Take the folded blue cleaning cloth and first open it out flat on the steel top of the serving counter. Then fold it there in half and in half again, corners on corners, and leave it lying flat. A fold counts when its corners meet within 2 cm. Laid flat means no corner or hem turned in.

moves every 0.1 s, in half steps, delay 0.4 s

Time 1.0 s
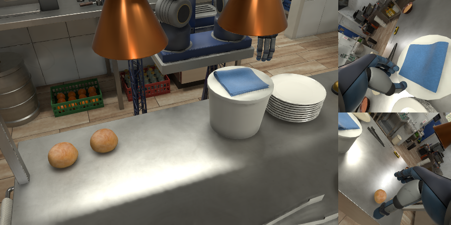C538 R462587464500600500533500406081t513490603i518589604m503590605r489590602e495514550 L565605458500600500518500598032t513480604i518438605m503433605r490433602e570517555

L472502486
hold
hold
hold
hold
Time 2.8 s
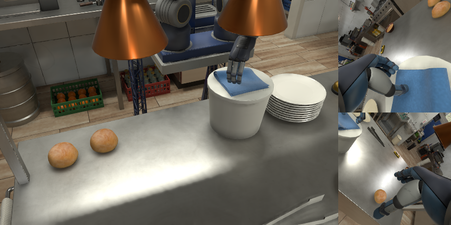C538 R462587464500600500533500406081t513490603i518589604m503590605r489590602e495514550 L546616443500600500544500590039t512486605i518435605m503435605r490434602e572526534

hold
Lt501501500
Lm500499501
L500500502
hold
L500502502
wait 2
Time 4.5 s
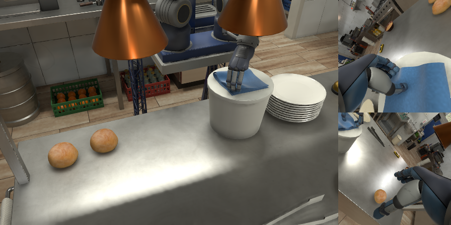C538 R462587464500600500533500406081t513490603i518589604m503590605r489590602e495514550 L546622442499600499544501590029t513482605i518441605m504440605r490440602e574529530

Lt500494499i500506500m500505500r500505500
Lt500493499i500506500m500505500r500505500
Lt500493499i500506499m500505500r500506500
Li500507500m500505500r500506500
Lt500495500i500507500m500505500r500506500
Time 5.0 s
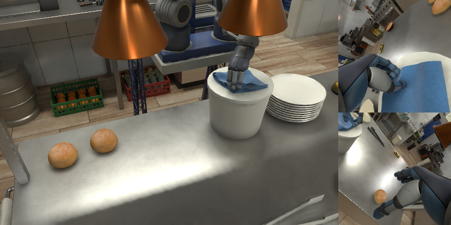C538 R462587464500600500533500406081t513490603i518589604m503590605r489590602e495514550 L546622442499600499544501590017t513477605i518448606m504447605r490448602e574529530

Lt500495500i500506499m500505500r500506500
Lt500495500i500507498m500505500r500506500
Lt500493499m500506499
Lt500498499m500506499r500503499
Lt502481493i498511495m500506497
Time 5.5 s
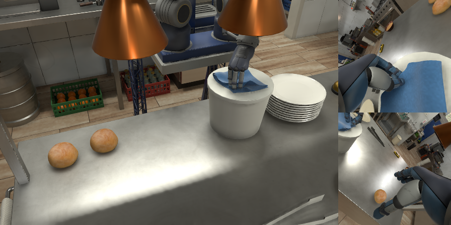C538 R462587464500600500533500406081t513490603i518589604m503590605r489590602e495514550 L546622442499600499544501590004t513471605i518456606m504453606r489456603e574529530

Lt504467483i497520490m501508495
Lt507457473i496526485m501511493
Lt507458473
hold
hold
hold
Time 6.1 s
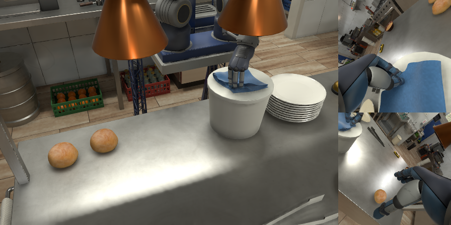C538 R462587465500600500533500406081t513490603i518589604m503590605r489590602e495514550 L546622442500600499544501590000t513469605i518457606m504458605r489461602e574529530

hold
R490512498503502486500t500511501i500488501m500488500r500488500 L495472505
R482528490508502471500 L490442508500504500500
R476534487511502465500t500513501i500487500m500488500r500489500 L481424515500510498500
R478534488511502465500t500508500m500493500r500494500 L475420522500516498500
R480534490509502465500t500511501i500495501m500496500r500494500 L464420528494522499500
R480536488509504465500t500504500i500496500m500496500r500496500 L453422532490526500500
R480536488511504465500t500509500i500494500r500496500 L442428534488530500500
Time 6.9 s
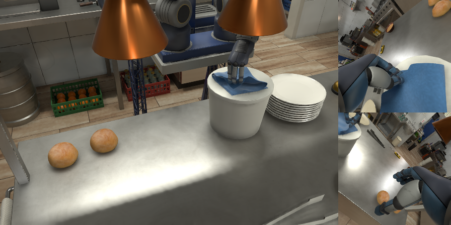C538 R460590463510599503532500405070t513498605i518579606m503581605r490581602e490515545 L545616443500600499545501589000t513468605i518457606m504458605r489461602e573527533

R478536488511502465500t501523496i500486498m500493499 L437440530488534500500
R478534488509502465500t500505500i500496500m500497500 L429460527489536502500
R480534488509504467500t500493500i500504500m500499500 L426480522491536502500
R480536488509504467500 L425492518494536501500
R480536488509502465500 L423494517494536501500
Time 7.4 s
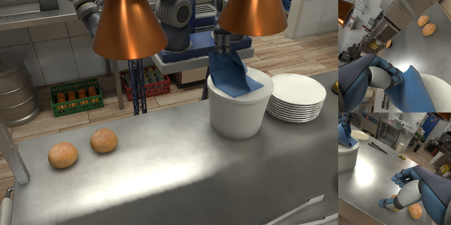C538 R455600460542590512530499405050t513509605i518570605m503573605r490573602e473522532 L534595450500600493563505578000t513468605i518457606m504458605r489461602e571521545

R482538488511502465500 L423494517494536501500
R482536488511502465500 L423496517496536501500
R482536488509504465500 L424496516495536503500
R482534490508504469500 L429496517495532503500
R489522496506502481500 L457496512496520501500
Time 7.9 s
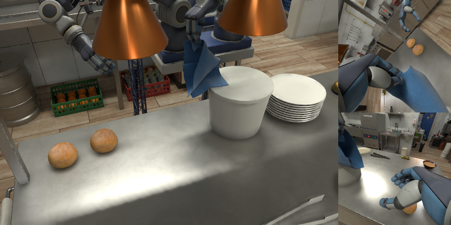C538 R450609456568571518527499404048t513509605i518570605m503570605r490571602e456535521 L514590455496599486585511552000t513468605i518457606m504458605r489461602e570521543

hold
R502498502
hold
hold
hold
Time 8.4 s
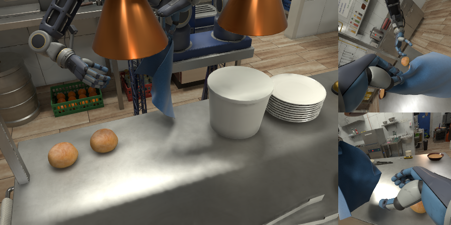C538 R447618453586547522525500403049t513508605i518570605m503570605r490571602e444549514 L496589458490598484596514525000t513468605i518457606m504458605r489461602e569526535

R502496502
R501494504
hold
hold
hold
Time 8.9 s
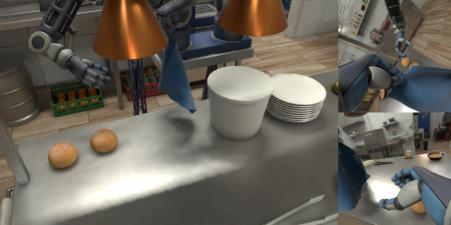C538 R447618453586547522525500403049t513508605i518570605m503570605r490571602e443550514 L495589458490598483596514525000t513468605i518457606m504458605r489461602e569526535

R502498502
hold
hold
R502500502500504498500 L500498502500488500500
R501502504500510498500 L498498500500474500500
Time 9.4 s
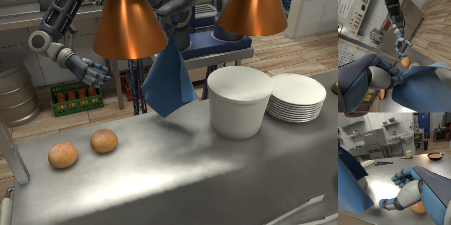C538 R447617453586547522525500403049t513508605i518570605m503570605r490571602e444549514 L496589458490598483596514525000t513468605i518457606m504458605r489461602e569526535

R501502504498514498500 L498496500500468500500
R501502504498514498500 L498498498500464500500
R503502505499514496500 L498498500500464500500
R503502505499514496500 L498496500498464500500
R503502505500514498500 L500496498498464498500
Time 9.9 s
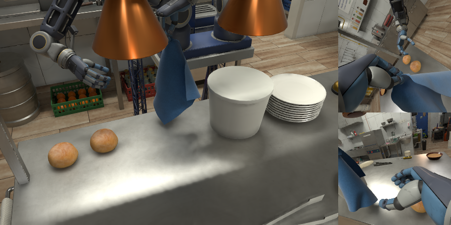C538 R447618453587546519521500402049t513508605i518570605m503570605r490571602e444549515 L495589457492598483593514534000t513468605i518457606m504458605r489461602e567524537

R501502504500514498500 L498498500500466498500
R501502504498514498500 L498498500500466500500
R504502503498514498500 L498498498500464500500
R504502503499512496500 L498496498500464500500
R503502505499512496500 L498496500498464500500
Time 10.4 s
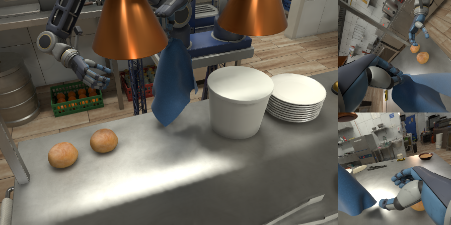C538 R448619453590544507508499400049t513508605i518570605m503570605r490571602e444546517 L495589456498598481577513562000t513468605i518457606m504458605r489461602e558521545

R503502505500514498500 L498496500498464500500
R503502505500514498500 L498498498500464500500
R503502505499514496500 L500498498500464500500
R501502504499514496500 L498498498500464500500
R503502505500514498500 L498496498500464500500
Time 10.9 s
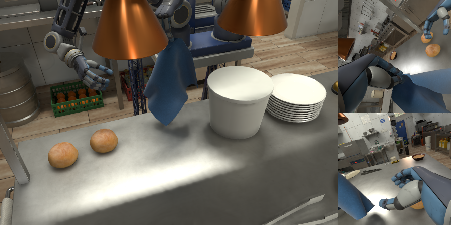C538 R448620453591541495496498400049t513508605i518570605m503570605r490571602e444545520 L495589455505598481553513584000t513468605i518456606m504458605r489461602e546520551

R503502505500514498500 L498496498498464500500
R503502505498514498500 L498496500498464500500
R503502505498514498500 L498498500500464500500
R503502505498514498500 L498498498500464500500
R503502505499514496500 L498498498500464500500
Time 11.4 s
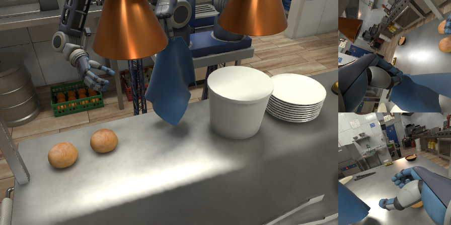C538 R449621453591538483482499402049t513508605i518570605m503570605r490571602e445543522 L494589454511598484522513597000t513468605i518456606m504458605r489461602e536522554

R503502505501512496500 L498498498498464500500e456524495
R503502505501512496500 L498498498498466500500
R503502505498514498500 L498498500500466500500
R503502505498514498500 L500498498500464500500
R504500503498514498500 L501496496500464500500
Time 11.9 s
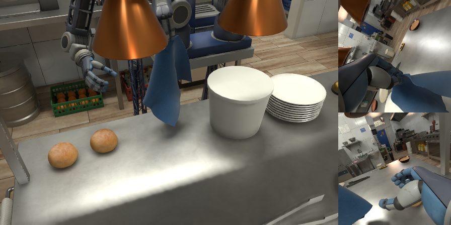C538 R449622453589535471469498405049t513508605i518570605m503570605r490571602e445541524 L494588453515598488489513598000t513468605i518456606m504458605r489461602e525527553

R504500503498514498500 L501496496500464500500
R505502505499514496500 L500498498500464500500
R503502505501514496500 L498498498500466500500
L500498500500478500500
hold
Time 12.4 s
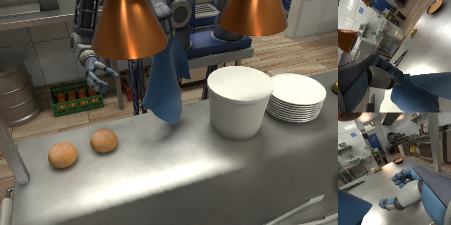C538 R450623453585533460457499410049t513508605i518570605m503570605r490571602e446540525 L494588451518598494457514589000t513468605i518456606m504458605r489461602e515534550

hold
hold
R502498502498502500500
hold
R501498504500500500500
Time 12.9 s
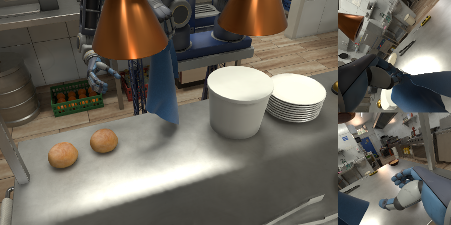C538 R450624453582531452450500414049t513508605i518570605m503570605r490571602e446539526 L494588450519598498437514577000t513468605i518456606m504458605r489461602e510541544

hold
hold
hold
hold
hold
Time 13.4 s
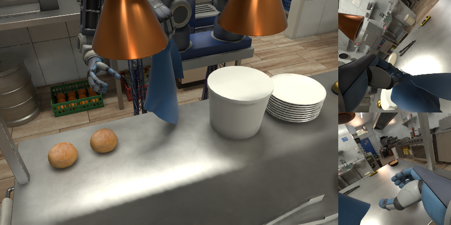C538 R450624453582531452449500414049t513508605i518570605m503570605r490571602e446539526 L494588450519598498438514577000t513468605i518456606m504458605r489461602e510541544

hold
hold
hold
hold
hold
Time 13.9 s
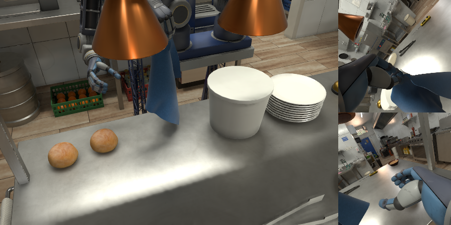C538 R450624453582531452449500414049t513508605i518570605m503570605r490571602e446539526 L494588450519598498438514577000t513468605i518456606m504458605r489461602e510541544

hold
hold
hold
hold
hold
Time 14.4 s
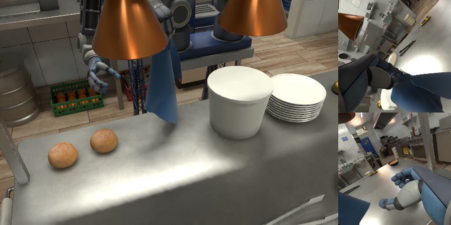C538 R450624453582531452449500414049t513508605i518570605m503570605r490571602e446539526 L494588450519598498438514577000t513468605i518456606m504458605r489461602e510541544

hold
hold
hold
hold
hold
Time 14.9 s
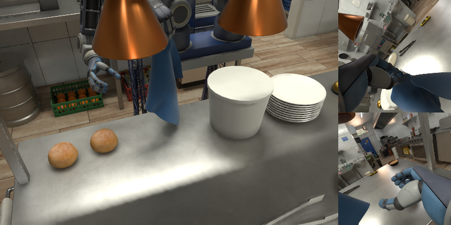C538 R450624453582531452449500414049t513508605i518570605m503570605r490571602e446539526 L494588450519598498438514577000t513468605i518456606m504458605r489461602e510541544

hold
hold
hold
hold
hold
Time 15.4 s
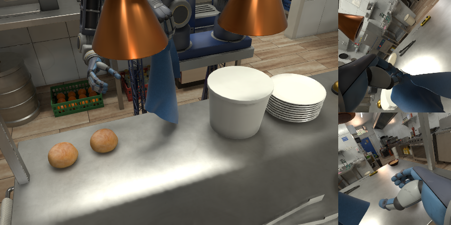C538 R450624453582531452449500414049t513508605i518570605m503570605r490571602e446539526 L494588450519598498438514577000t513468605i518456606m504458605r489461602e510541544

hold
hold
hold
hold
hold
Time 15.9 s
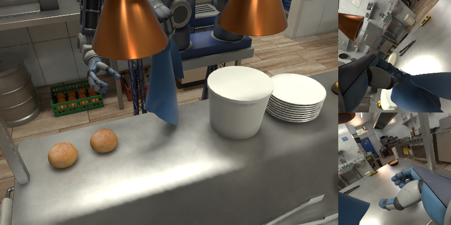C538 R450624453582531452449500414049t513508605i518570605m503570605r490571602e446539526 L494588450519598498438514577000t513468605i518456606m504458605r489461602e510541544

hold
hold
hold
hold
hold
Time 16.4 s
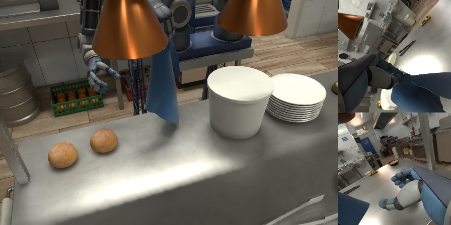C538 R450624453582531452449500414049t513508605i518570605m503570605r490571602e446539526 L494588450519598498438514577000t513468605i518456606m504458605r489461602e510541544

hold
hold
hold
hold
hold
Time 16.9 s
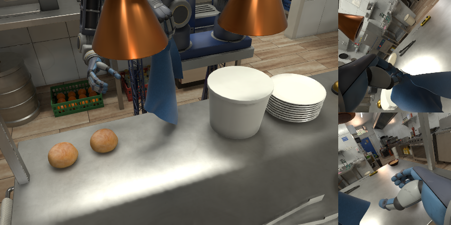C538 R450624453582531452449500414049t513508605i518570605m503570605r490571602e446539526 L494588450519598498438514577000t513468605i518456606m504458605r489461602e510541544

hold
hold
hold
hold
hold
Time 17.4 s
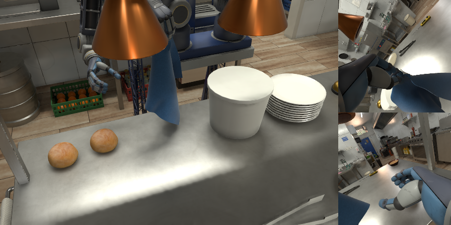C538 R450624453582531452449500414049t513508605i518570605m503570605r490571602e446539526 L494588450519598498438514577000t513468605i518456606m504458605r489461602e510541544

hold
hold
hold
hold
hold
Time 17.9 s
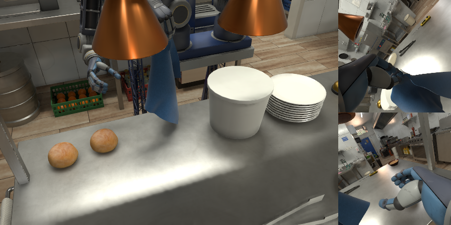C538 R450624453582531452449500414049t513508605i518570605m503570605r490571602e446539526 L494588450519598498438514577000t513468605i518456606m504458605r489461602e510541544

hold
hold
hold
hold
hold
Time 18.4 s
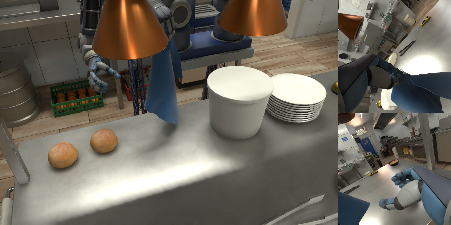C538 R450624453582531452449500414049t513508605i518570605m503570605r490571602e446539526 L494588450519598498438514577000t513468605i518456606m504458605r489461602e510541544

hold
hold
hold
hold
hold
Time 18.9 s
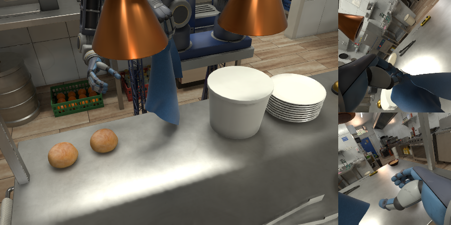C538 R450624453582531452449500414049t513508605i518570605m503570605r490571602e446539526 L494588450519598498438514577000t513468605i518456606m504458605r489461602e510541544

hold
hold
R506500501500502500500t500499500i500501500m500501500r500501500 L502496500500498500500
R529506500498508498500t500495500i500505500m500505500r500505500 L504498489496492497500
R555512499495516495500 L509498475493486496500
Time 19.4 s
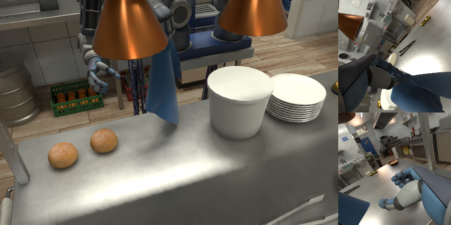C538 R450624453582531452449500414049t513508605i518570605m503570605r490571602e446539526 L494588450519598498438514577000t513468605i518456606m504458605r489461602e510541544

R566516497495520495500m500504500 L512500470492484498500
R568518497495522495500e502512478 L514498468492484498500
R568518497495522495500e500518469 L514498468493486496500
R568518497495522495500e502524460 L514498468493484496500
R568516497495520495500e504530450 L512498468492484498500
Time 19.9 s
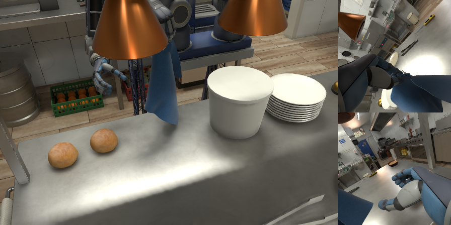C538 R456625452579529446444500417056t513505605i518574605m503574605r490575602e447539524 L494588447521598497434517573000t512468605i518456606m504458605r489461602e509544541

R564516496495520495500e505534446 L510500471492486498500
R539508499 L507498485
R514502503 L505498497498496498500
L502496502
L502500502500500500500
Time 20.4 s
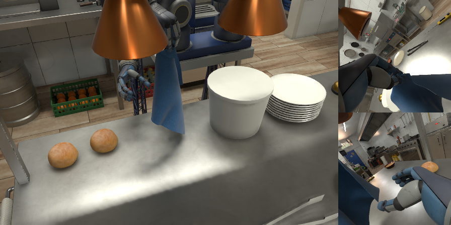C538 R474631450568522430428500430059t513503605i518575605m503575605r490576602e448545515 L498588438524597494424522561000t512468605i518456606m504458605r489461602e507555530

hold
hold
hold
hold
hold
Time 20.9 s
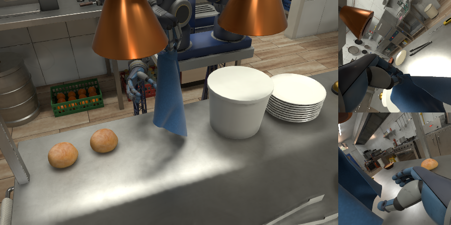C538 R479632450565521426425500434059t513503605i518575605m503575605r490576602e448548510 L499588435525597493422525558000t512468605i518457606m504458605r489461602e508558527

R499498504
hold
hold
hold
hold
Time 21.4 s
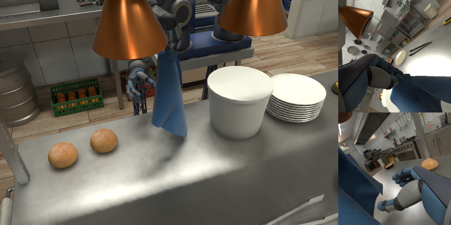C538 R479632450565521427425500434059t513503605i518575605m503575605r490576602e448548510 L499588435525597493422524558000t512468605i518457606m504458605r489461602e508558527

hold
hold
hold
hold
hold
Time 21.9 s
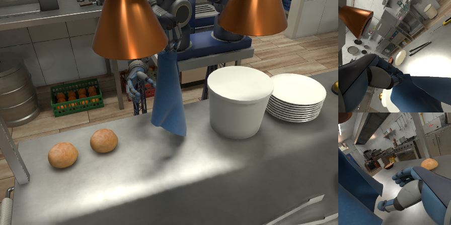C538 R478632450565521426425500434059t513503605i518575605m503575605r490576602e448548510 L499588435525597493422524558000t512468605i518457606m504458605r489461602e508558527

hold
hold
hold
hold
hold
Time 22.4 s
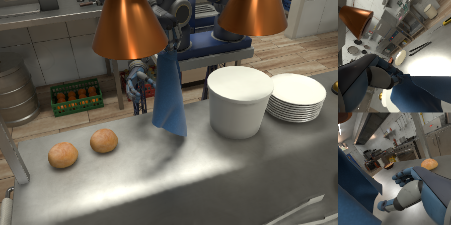C538 R478632450565521426425500434059t513503605i518575605m503575605r490576602e448548510 L499589435525597493422524558000t512468605i518457606m504458605r489461602e508558527

hold
hold
hold
hold
hold
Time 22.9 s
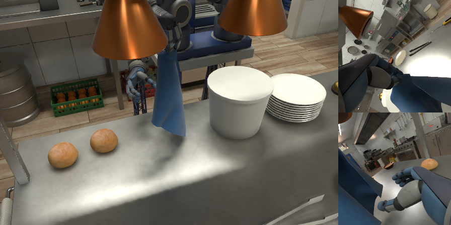C538 R478632450565521426425500434059t513503605i518575605m503575605r490576602e448548510 L499588435525597493422524558000t512468605i518457606m504458605r489461602e508558527

R508502479t500498500i500502500m500502500r500502500
R517506454
R521506447t500498500i500502500
R521504453500502500500
R524506460e511514474
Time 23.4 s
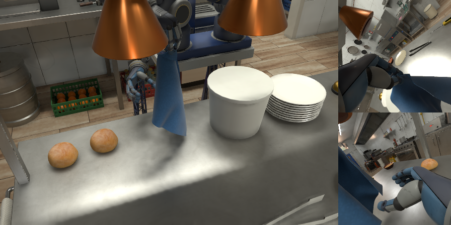C538 R478632450565521426425500434059t513503605i518575605m503575605r490576602e448548510 L499588435525597493422524558000t512468605i518457606m504458605r489461602e508558527

R525506464
R523506466
R524506470
R516502483
hold
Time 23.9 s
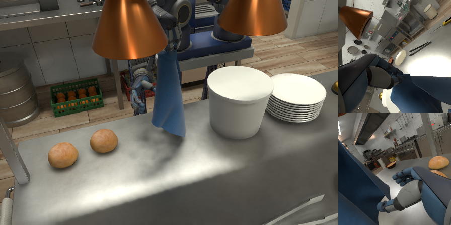C538 R484634437564520426425500434063t513501605i518577605m503577605r489578602e452551503 L499589435525597493422524558000t512468605i518457606m504458605r489461602e508558527

hold
hold
hold
hold
R498498502t500504500i500495500m500495500r500496500
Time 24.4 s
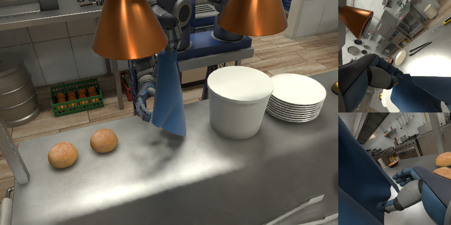C538 R488636431564520426424500434063t513501605i518577605m503577605r489578602e455553498 L499588435525597493422524558000t512468605i518457606m504458605r489461602e508558527

hold
R496498501i500495500m500495500r500496500
R496496501t500504500i500495500m500495500r500495500
R496496501t500504500i500495500m500495500
R496498501i500495500m500495500r500495500
R496498501t500504500i500495500m500495500r500495500
Rt500504500i500495500m500495500r500495500
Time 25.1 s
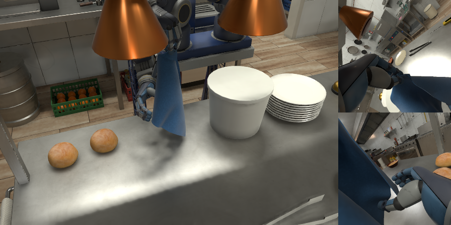C538 R488636431564521426425500434055t513505605i518573605m503573605r490574602e455553498 L499588435525597493422524558000t512468605i518457606m504458605r489461602e508558527

R498496502t500504500i500495500m500495500r500495500
R496496501t500504500i500495500m500495500r500495500
R496498501t500504500i500495500m500495500r500495500
R496498501t500505500i500495500m500495500r500495500
Rt500505500i500495500m500495500r500494500
